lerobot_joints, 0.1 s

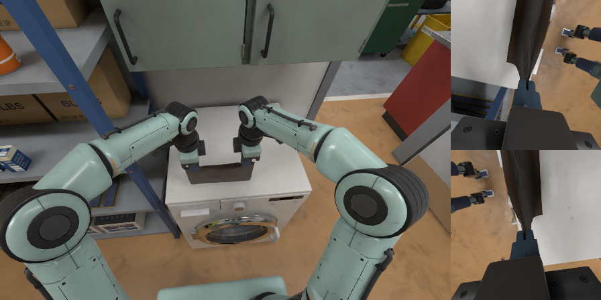R joints -15 19 6 95 -23 69 -64, 402 -111 202, 3 2 -100, 100 4 3, 2. L joints -10 23 20 94 -29 71 -49, 397 60 204, 4 -2 -100, -100 -3 -4, 2. Torso joints 339. Camera 29 -7 767, 60 -6 -80, -10 -100 0
{"right_j1.pos": -14.5, "right_j2.pos": 18.7, "right_j3.pos": 5.8, "right_j4.pos": 94.9, "right_j5.pos": -23.3, "right_j6.pos": 69.1, "right_j7.pos": -64.2, "right_grip.pos": 3, "left_j1.pos": -10.0, "left_j2.pos": 22.5, "left_j3.pos": 20.0, "left_j4.pos": 93.7, "left_j5.pos": -28.7, "left_j6.pos": 71.2, "left_j7.pos": -49.5, "left_grip.pos": 3, "t1.pos": 338.9}

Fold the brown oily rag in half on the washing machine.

{"right_j1.pos": -15.6, "right_j2.pos": 20.5, "right_j3.pos": 6.2, "right_j4.pos": 86.7, "right_j5.pos": -22.9, "right_j6.pos": 75.4, "right_j7.pos": -64.3, "right_grip.pos": 2, "left_j1.pos": -10.8, "left_j2.pos": 24.6, "left_j3.pos": 20.3, "left_j4.pos": 84.6, "left_j5.pos": -28.6, "left_j6.pos": 78.1, "left_j7.pos": -53.0, "left_grip.pos": 3, "t1.pos": 338.9}
